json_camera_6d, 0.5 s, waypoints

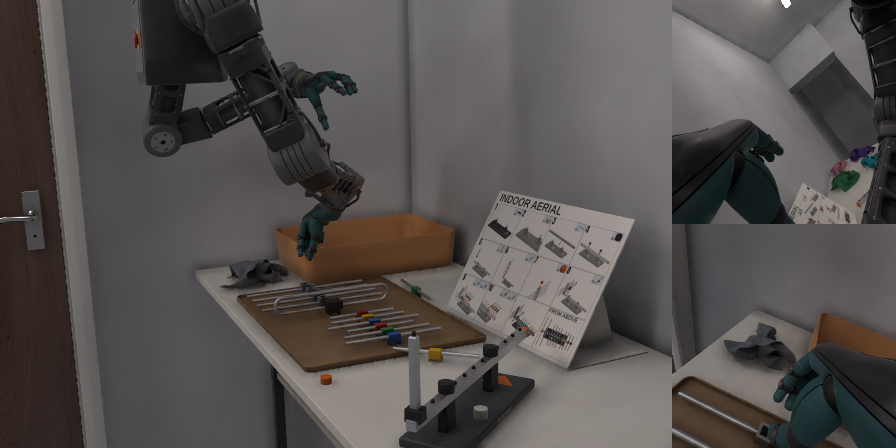R -71 72 2044, -20 97 10, -36 -16 92, 23, tips 15 28 124, 24 66 126, 6 65 125, -10 40 66. L -3 -272 1958, 45 79 -42, -39 59 70, 96, tips 15 12 123, 21 -106 124, 4 -106 125, -13 -107 122. Base. Camera 579, -4 -98 -20
{"right": {"position": [-0.071, 0.072, 2.044], "rotation": [-0.912, -0.151, -0.382, -0.358, -0.164, 0.919], "gripper": 0.023, "thumb": [0.015, 0.028, 0.124], "index": [0.024, 0.066, 0.126], "middle": [0.006, 0.065, 0.125], "ring": [-0.010, 0.040, 0.066]}, "left": {"position": [-0.003, -0.272, 1.958], "rotation": [-0.804, 0.152, -0.576, -0.392, 0.593, 0.704], "gripper": 0.096, "thumb": [0.015, 0.012, 0.123], "index": [0.021, -0.106, 0.124], "middle": [0.004, -0.106, 0.125], "ring": [-0.013, -0.107, 0.122]}, "base": [0.000, 0.000, 0.000]}

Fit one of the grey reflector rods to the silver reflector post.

{"right": {"position": [-0.076, 0.149, 2.062], "rotation": [-0.914, -0.152, -0.376, -0.350, -0.174, 0.921], "gripper": 0.027, "thumb": [0.015, 0.026, 0.124], "index": [0.024, 0.068, 0.125], "middle": [0.006, 0.068, 0.125], "ring": [-0.010, 0.040, 0.065]}, "left": {"position": [-0.003, -0.272, 1.959], "rotation": [-0.804, 0.151, -0.576, -0.392, 0.593, 0.703], "gripper": 0.096, "thumb": [0.015, 0.012, 0.123], "index": [0.021, -0.106, 0.124], "middle": [0.004, -0.106, 0.125], "ring": [-0.013, -0.107, 0.122]}, "base": [0.000, 0.000, 0.000]}
